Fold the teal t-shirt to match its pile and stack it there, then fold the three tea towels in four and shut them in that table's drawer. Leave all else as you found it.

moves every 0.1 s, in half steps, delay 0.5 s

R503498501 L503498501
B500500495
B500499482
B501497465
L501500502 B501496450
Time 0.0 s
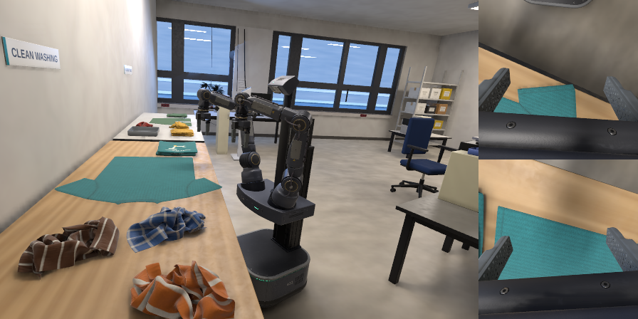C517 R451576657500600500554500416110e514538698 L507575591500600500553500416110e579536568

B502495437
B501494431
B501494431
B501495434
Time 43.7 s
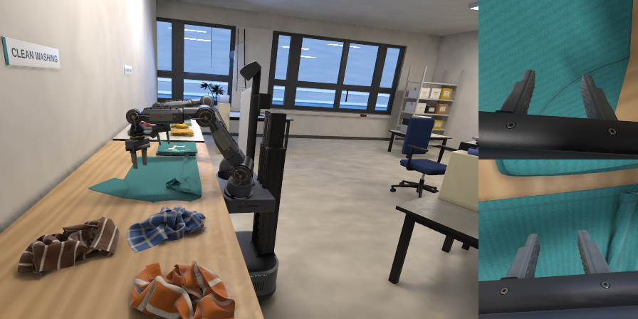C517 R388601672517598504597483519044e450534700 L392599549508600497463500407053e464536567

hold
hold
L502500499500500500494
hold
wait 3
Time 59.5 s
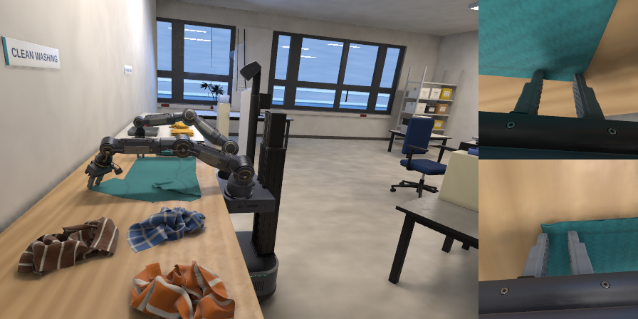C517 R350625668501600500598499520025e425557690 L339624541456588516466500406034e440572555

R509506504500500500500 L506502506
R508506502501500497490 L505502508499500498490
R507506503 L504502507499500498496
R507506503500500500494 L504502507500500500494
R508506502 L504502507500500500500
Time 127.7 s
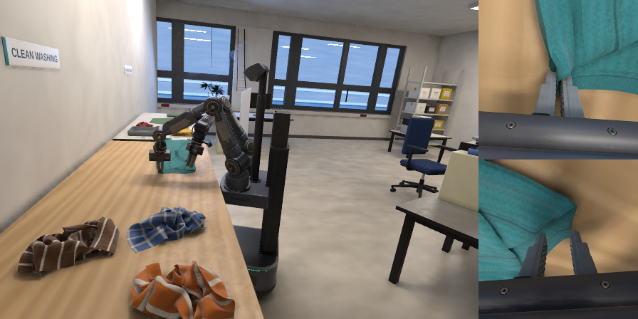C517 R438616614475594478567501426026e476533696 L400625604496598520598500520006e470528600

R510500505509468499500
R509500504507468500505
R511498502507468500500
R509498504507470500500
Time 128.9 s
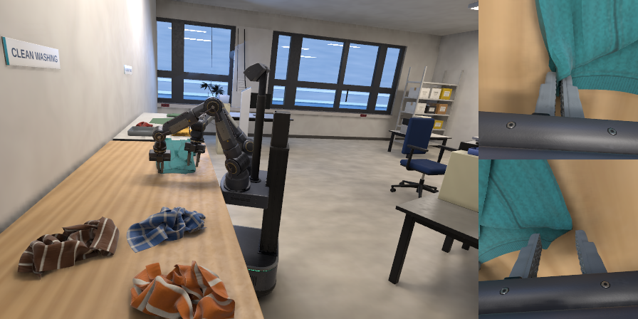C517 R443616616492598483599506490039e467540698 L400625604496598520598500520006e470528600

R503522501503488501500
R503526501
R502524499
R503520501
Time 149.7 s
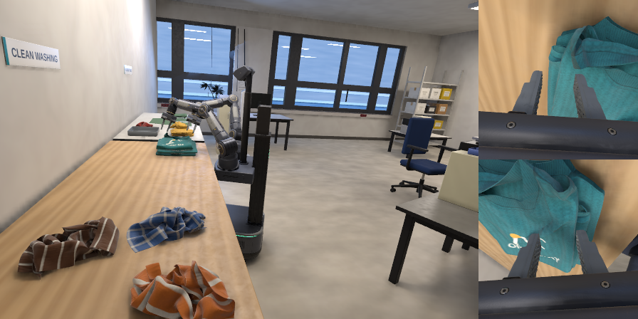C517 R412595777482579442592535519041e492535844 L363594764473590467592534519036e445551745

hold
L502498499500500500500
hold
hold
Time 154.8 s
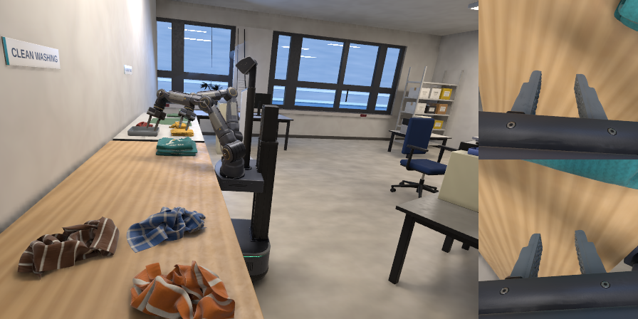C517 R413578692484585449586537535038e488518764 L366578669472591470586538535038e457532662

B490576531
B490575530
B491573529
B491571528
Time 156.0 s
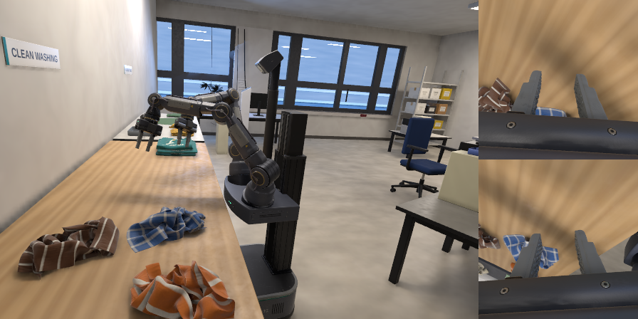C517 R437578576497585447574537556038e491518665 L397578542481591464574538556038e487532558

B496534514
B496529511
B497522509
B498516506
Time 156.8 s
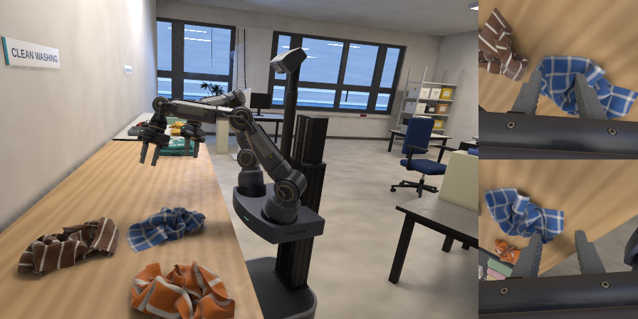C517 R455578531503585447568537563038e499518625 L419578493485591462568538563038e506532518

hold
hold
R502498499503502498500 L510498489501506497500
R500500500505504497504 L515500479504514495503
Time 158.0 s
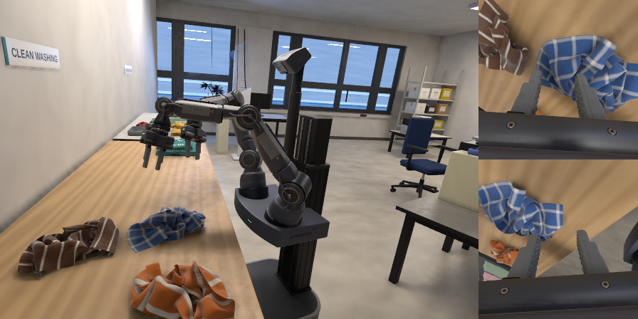C517 R456578526506587451570531564042e496520620 L426578481486593467578531555038e512528509

R488510496511506491500 L539498472509530487500
R486510497511506491500 L540500474509530487500
R488510496509508492505 L539500480509528487500
R488510496509508492503 L540498484507528488500
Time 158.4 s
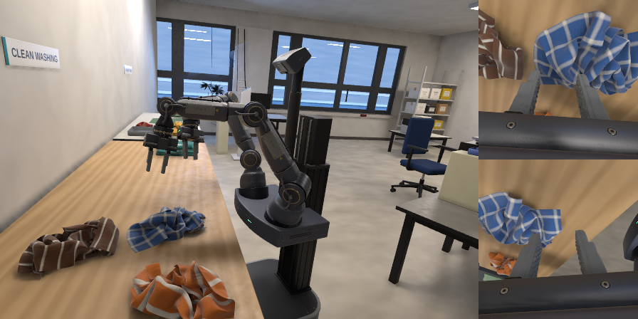C517 R454579525509590458575521562039e488522618 L432578474488596476590521538041e517523501

R488510496511506491500 L539498487507530488500
R488510496512506492504 L538498490507530488503
R487514494511508498500 L540502491505530490500
R485516491510510501500 L544504495506532494500
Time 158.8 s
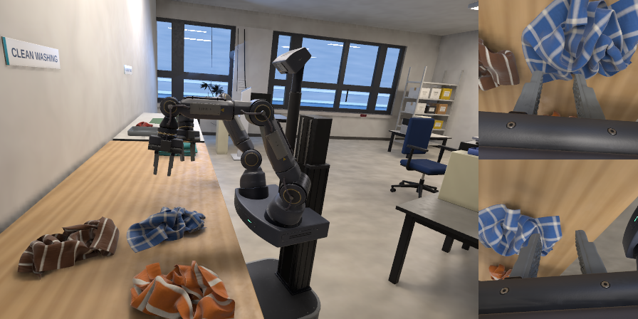C517 R451581525514592464580511559039e481525614 L440578468492598484598511518035e522521494

R484516482509512504500 L548506498505532497496
R483518473510512505500 L553510497505532497500
R481522467510512505500 L552516495505532497500
R482524464510510505500 L552518495503532498500
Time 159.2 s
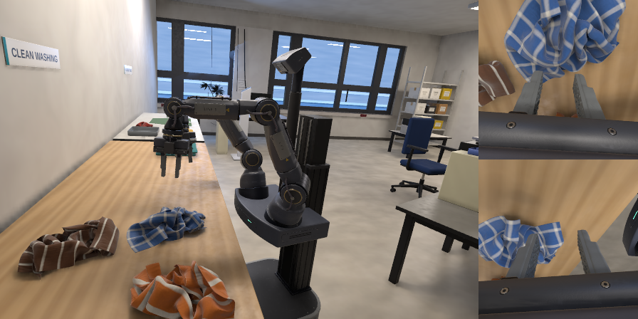C517 R448584524518594471583501555042e475528609 L449578465498600491600502494035e527518488

R480528461509510506505 L554520499504532500500
R482532457509512506503 L554520503504534500500
R484534453509512506500 L550522504505534497500
R485536450512512507500 L546524506505532497500
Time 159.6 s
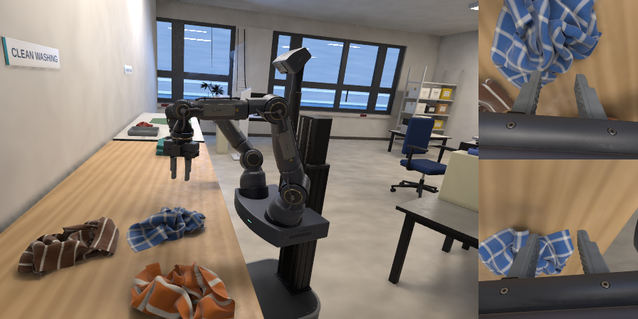C517 R444587520514596476587499549043e472529604 L457580465499600494597500474038e534515485

R487538446513512506500 L543524508503530498500
R493542440513512506500 L540522510502530499500
R498548430516512506500 L537522514500530500500
R499552425516514506500 L532520517500530500500
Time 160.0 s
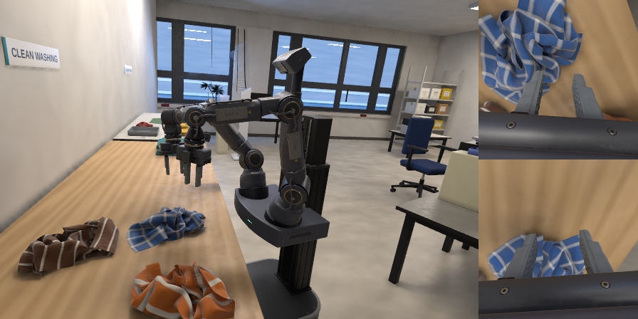C517 R440593512509598482591499542048e467532594 L468584464499600498588500452033e545513481

R501542435513510506500 L525516517500524500500
R499528458508506505500 L515510512500514500500
R502514480504504502500 L510504508500506500500
hold
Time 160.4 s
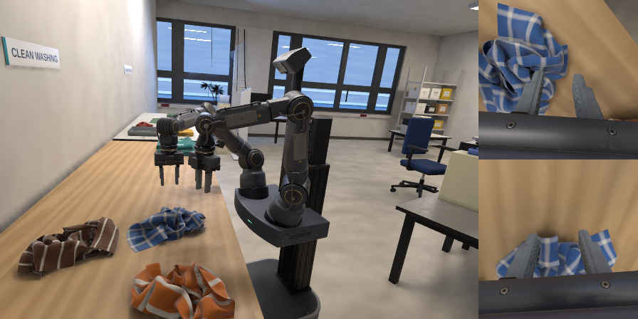C517 R437602501504599491594499534046e463537579 L476589466500600500575500434033e552512478

R501498502
hold
L501500502
hold
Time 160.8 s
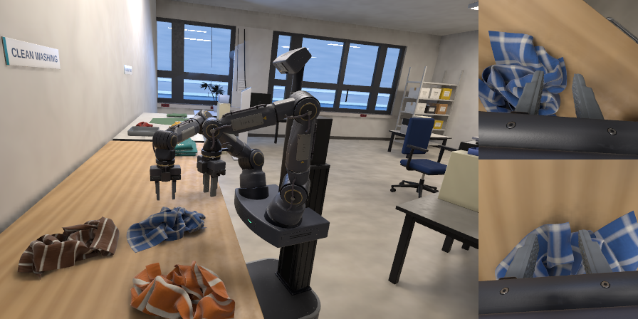C517 R437610488501600500596499527046e462544562 L481593469500600500563500422033e557512477

hold
R499498503
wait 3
R503506501
R503514501
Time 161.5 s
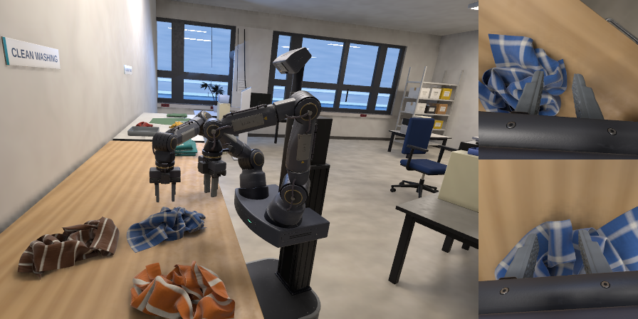C517 R437611487500600501597500526046e463544560 L482593469500600500562500422033e557512477

R503526501e489514502
R503534501
R503540498
R504536495
R505528497
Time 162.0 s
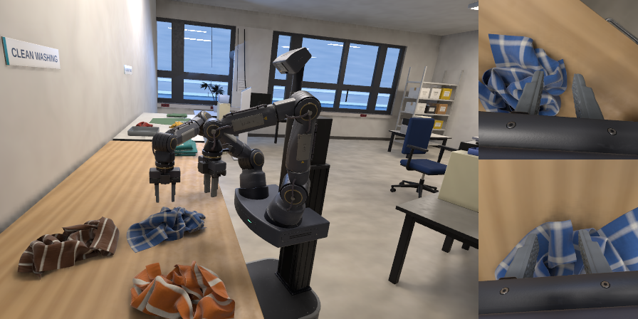C517 R437613487500600501597500526046e462545560 L482593469500600500562500422033e557512477

R503520501
R500508500
hold
hold
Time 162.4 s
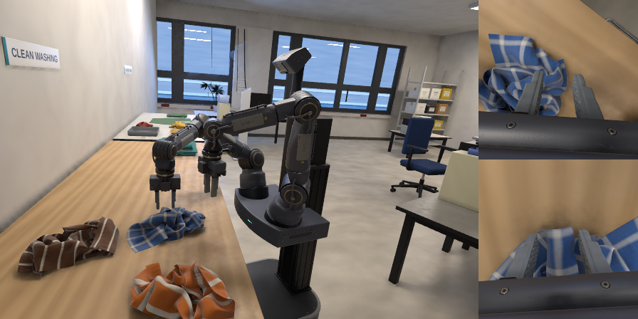C517 R437619486500600501597500526046e461547560 L482593469500600500562500422033e557512477

R501498502498500501490
hold
hold
hold
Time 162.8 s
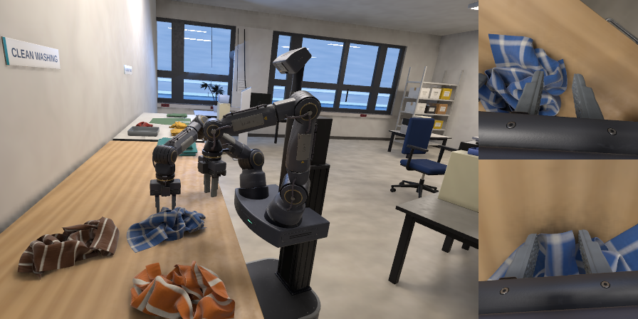C517 R438623486500600501597500526046e460549559 L482593469500600500562500422033e557512477

hold
hold
R503498501500500500490
hold
hold
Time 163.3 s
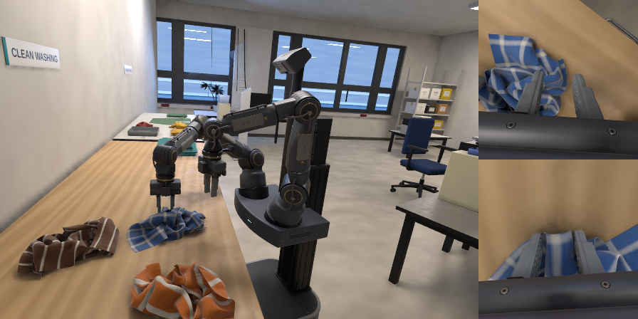C517 R438623486500600500597500526036e460549559 L482593469500600500562500422033e557512477

hold
R501498502500500500490
hold
hold
hold
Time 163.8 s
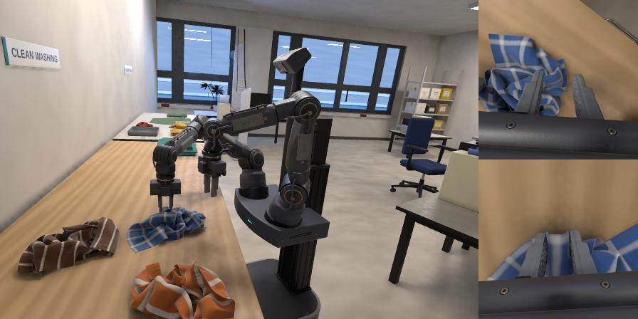C517 R438623486500600500597500526026e460549559 L482593469500600500562500422033e557512477

R501498502500500500492
hold
hold
hold
R501500502500500500495
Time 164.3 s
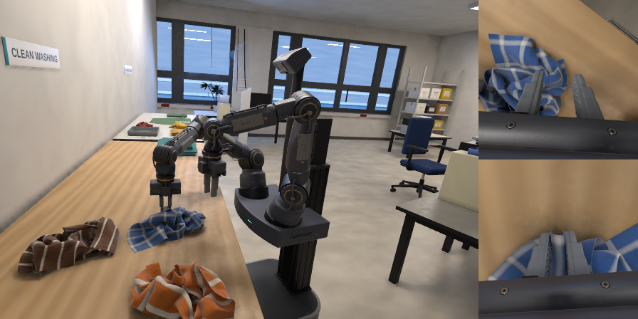C517 R438623486500600500597500526016e460549559 L482593469500600500562500422033e557512477

hold
hold
hold
hold
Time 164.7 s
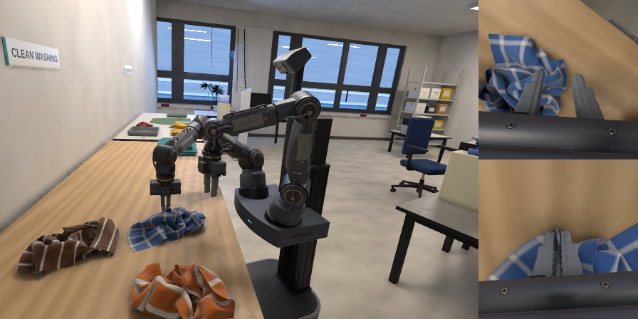C517 R438623486500600500597500526006e460549559 L482593469500600500562500422033e557512477

hold
R500480504 L500500507
R501462509 L497502514
R497450518 L495504522
R495450529 L491508527
R489458543500502500500 L485512533
R486466556500504500500 L481516538
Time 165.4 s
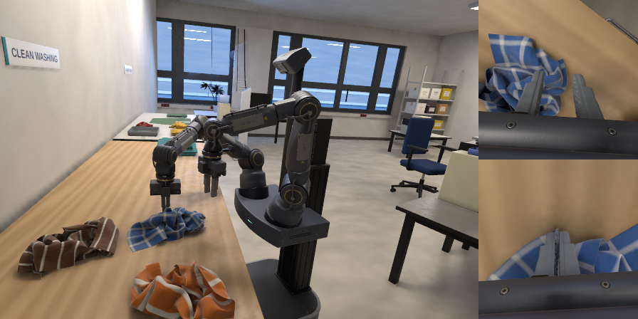C517 R438623486500600500597500526003e460549559 L482593469500600500562500422033e557512477

R483476570 L479518537
R485478576500504500500 L477518538
R485484576 L478522536
R485488576500504500500e504484562 L478526536
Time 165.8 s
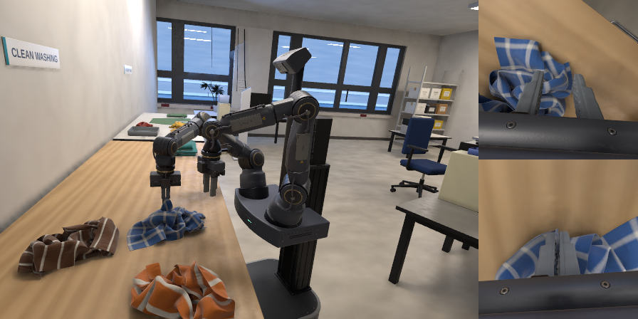C517 R437615489500600500597500526003e461545563 L480595472500600500562500422033e555512477

R485492573e503488557 L478528533
R487492572502504499500e508486554 L478528533
R486494571e511486550 L479530530
R486496568500504500500e511488547 L479532527
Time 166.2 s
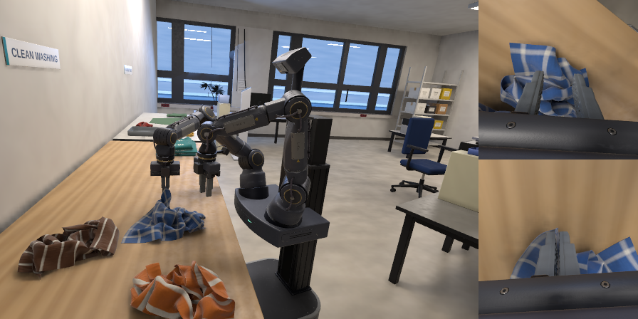C517 R433609502500600500597500524003e462539574 L476599480500600500562500422033e549512480

R491498553 L485526521
R495498537501502502500 L491518515
R497498518 L497510507
hold
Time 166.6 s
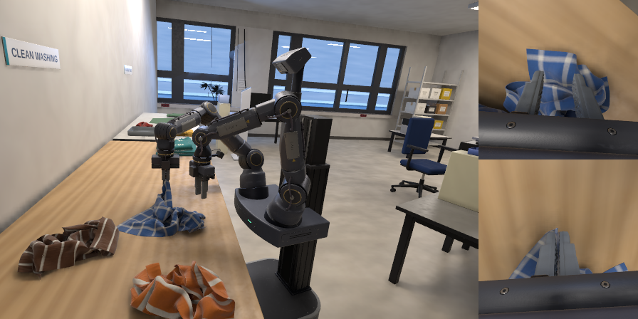C517 R430607519500600500598500521003e464534590 L470605488500600500562500422033e540513485

R503498501
hold
hold
hold
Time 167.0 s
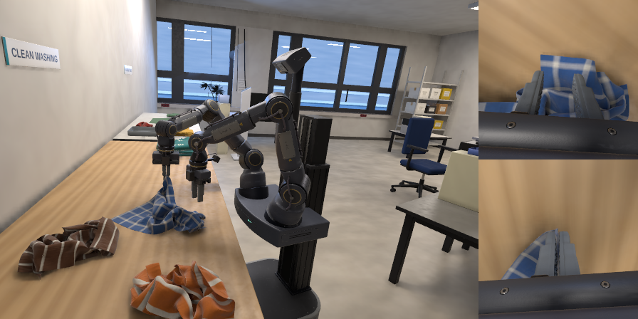C517 R427607529500600500598500520003e466533596 L467610492500600500562500422033e536515487

hold
R502498499
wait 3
L500512500
L500528500500496500500
L500544500500494500500
L497550499500492500500
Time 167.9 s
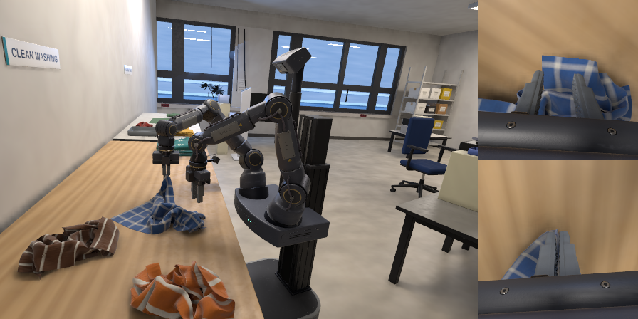C517 R427607529500600501598500520003e466533595 L467611492500600500562500422033e536515486

L497540499500494500500
L498528501500494500500
L501520502
L501516502
L502514499
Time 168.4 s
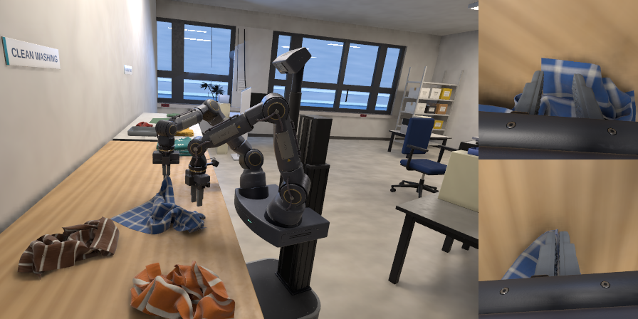C517 R427607529500600501598500520003e466533595 L467616492500600500564500423033e533516487

L502514499
L503510501
L503504501500500500497
L503504501500500500496
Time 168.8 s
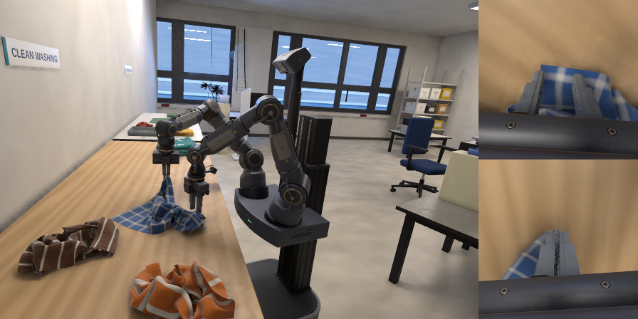C517 R427607529500600501598500520003e466533595 L466623492500600500567500426033e529517488

L503504501500500500509
hold
hold
hold
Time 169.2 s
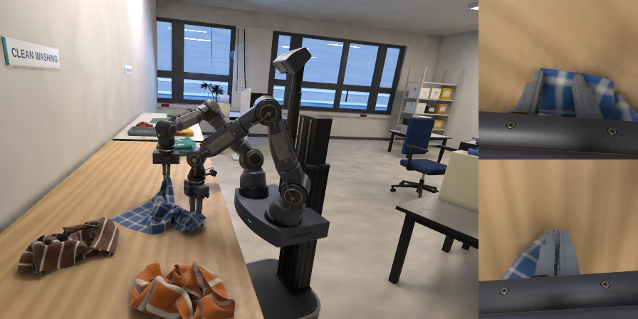C517 R427607529500600501598500520003e466533595 L466625492500600500567500426033e528518488

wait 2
L502504499500500500495
L503504498500500500490
L505504497
L506504494500500500490
L506504494500500500490
L506504494500500500490
L508504495
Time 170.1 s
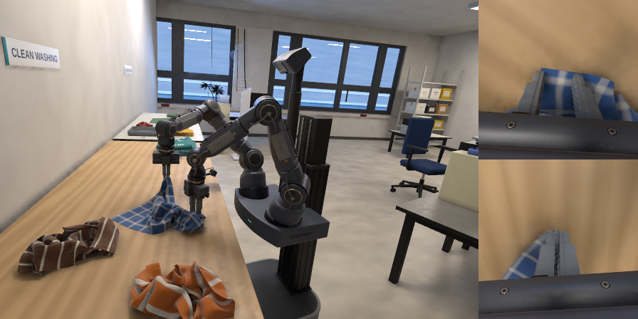C517 R427607529500600501598500520003e466533595 L466625492500600500567500426032e528518488

L508504495500500500490
L508504495
L505504497500500500493
L507504496
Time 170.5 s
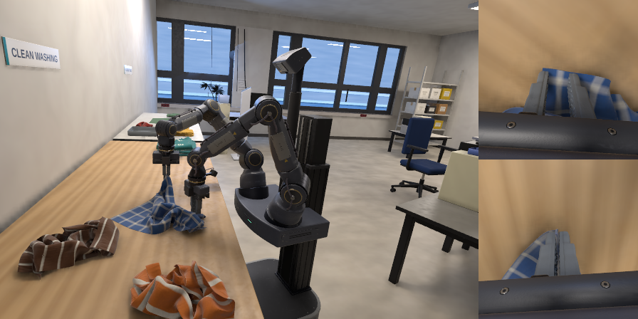C517 R427607529500600501598500520003e466533595 L466625491500600500567500426022e528518488

L507504496500500500494
L507504496502500499494
L505504497501500497494
L503504498499500498500
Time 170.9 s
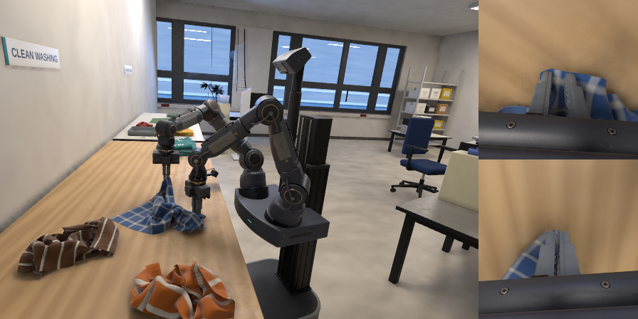C517 R427607529500600501598500520003e466533595 L467625490499600500567500426012e529517488

hold
hold
R502500499
hold
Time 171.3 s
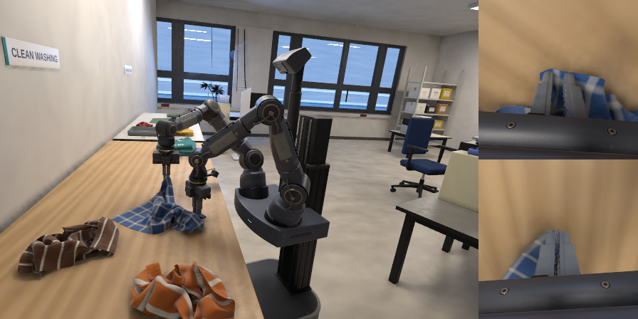C517 R427607529500600501598500520003e466533595 L468625490500600501567501426011e529517487

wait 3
L503502498
hold
L503500498
L504498500
hold
L503496501
L502494499
L502492499
L502490499
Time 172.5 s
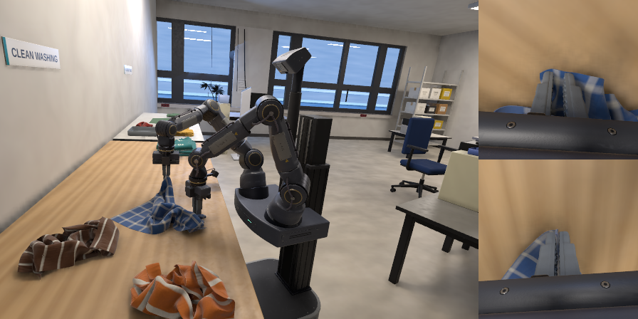C517 R427607529500600501598500520003e466533595 L468625489500600500567500426011e529517487

L503486501500500500495
L503482501
L503488501
hold
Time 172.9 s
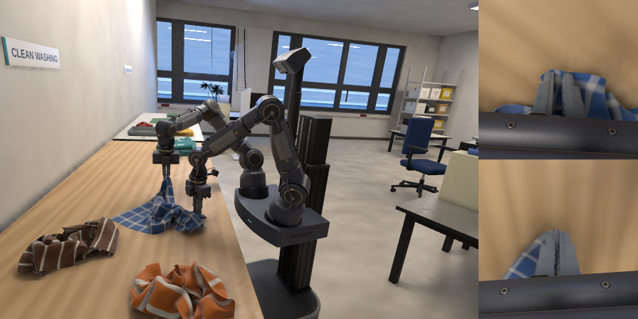C517 R427607529500600501598500520003e466533595 L468624489500600500567500426008e530517487

hold
hold
hold
R504492502 L502486499500508500500
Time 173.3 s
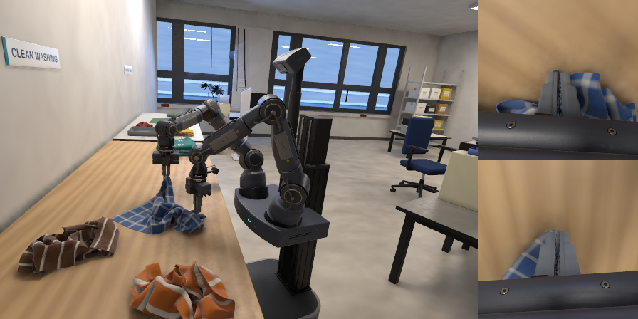C517 R427607529500600501598500520003e466533595 L468622489500600500567500426002e531516487

R506484506500498500500 L503470498500516500500
R511476510 L505456497501524502500
R512474511500496500500 L507448493500530500500
R512472511500496500500 L507448493500534500500
R509472511498496501500 L506454494498534501500
R509472511499496503500 L506456494498534504500
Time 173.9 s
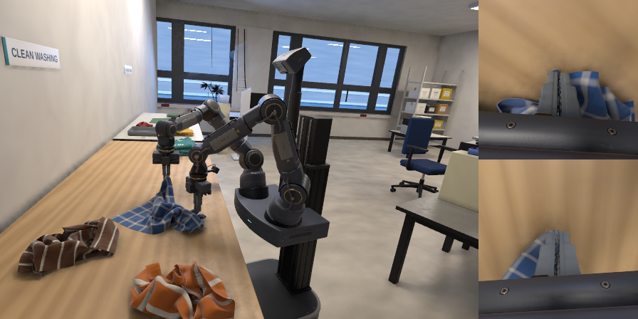C517 R427607529500600501598500520003e466532595 L468620489500600500565500424002e532516486

R510472508499498506500 L506458494496534505500
R512474507500498507500 L506460491496532505500
R510472508500496507500 L508464490496532505500
R510472508500496507500 L508466490496534505500
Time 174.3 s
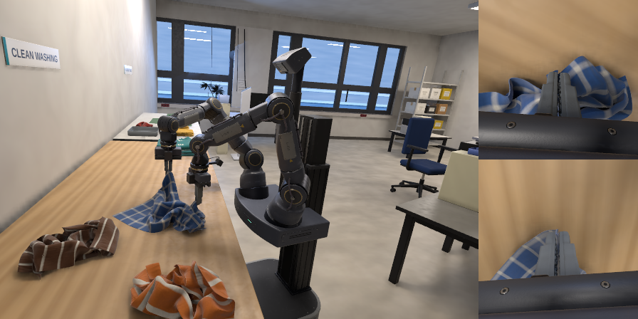C517 R429601531500600500597500522003e469530598 L469610488500600500549500413002e538514483

R510472508500496507500 L507468488494534506500
R510474508500496507500 L505468490494532506500
R510472508499496506500 L505468490497534507500
R510472508497498507500 L505470490496534505500
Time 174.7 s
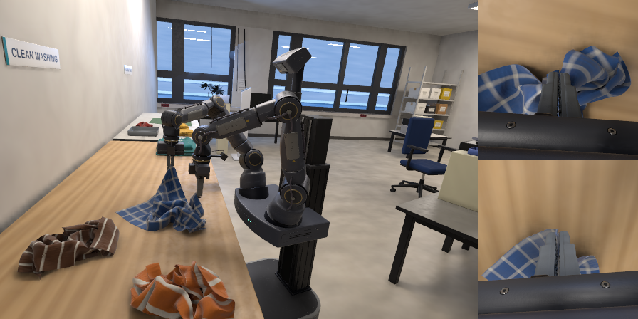C517 R431596533496600500597504524003e473527600 L470602487497600498526499404002e544513481

R510472508498498508500 L505470490496532505500
R510472508500496507500 L505468490496532505500
R510472508499496506500 L506466487495534508500
R510472508499496506500 L507466486495534508500
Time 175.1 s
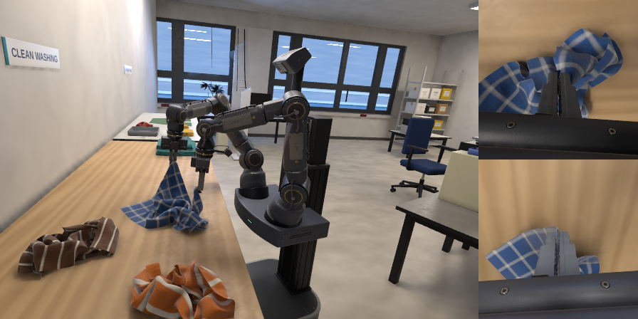C517 R433591535491600499596508527003e477524602 L471595484492600496503496400002e550512479

R511470510500498507500 L509464487494532506500
R511468510499496510500 L506464487492532505500
R512466511498496511500 L504464488490530506500
R512464511499496513500 L504460488489530509500
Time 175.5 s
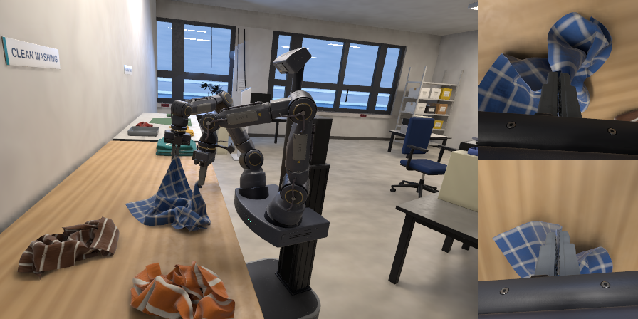C517 R434585536487599498595513529003e482522605 L472589482487599496479494402002e555512476

R513464509500498512500 L507460488489530509500
R513464509500496512500 L506458487489532509500
R513464509499496510500 L506460487487532509500
R514462510498496511500 L506460487487530509500
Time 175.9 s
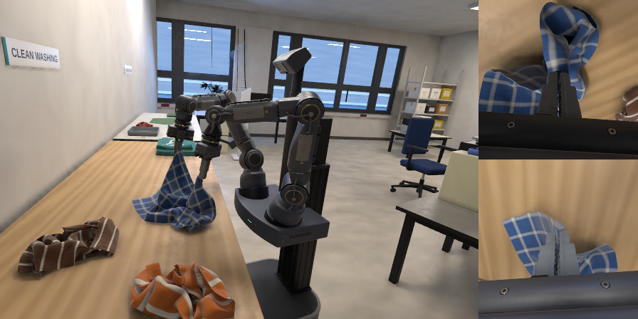C517 R436579538482598497593518532003e487520607 L473582479482598496457488410002e561512474

R514460510498496511500 L506458487489530509500
R514460510499496513500 L506456487489530509500
R513460509500498512500 L506458487489530509500
R514458510500498512500 L505456485487530509500
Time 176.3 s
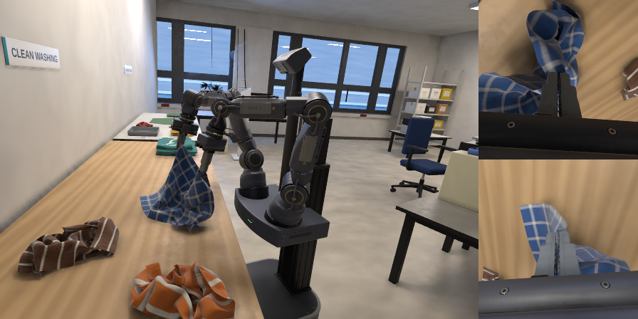C517 R438572540474596496590526534003e494517610 L474574476475596493440479423002e566513473

R514460510499496510500 L505458485488530508500
R513468509498496508500 L502466489493524507500
R509478506499498506500 L503478493494516506500
R505488504 L502488496
